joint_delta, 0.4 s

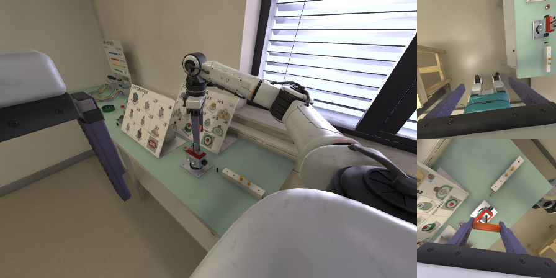R joints 87 62 -71 79 -95 105 163, 497 -445 195, 0 0 -100, -54 84 0, 71. L joints 124 9 -80 95 -54 100 -87, 304 -25 363, 0 0 -100, 0 -100 0, 128. Torso joints 405. Base. Head -50 35. Camera 127 -68 541, 53 -63 -57, -77 -64 0

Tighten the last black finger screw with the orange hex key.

R512497489496503504138490 L498501499503498497501500 T502
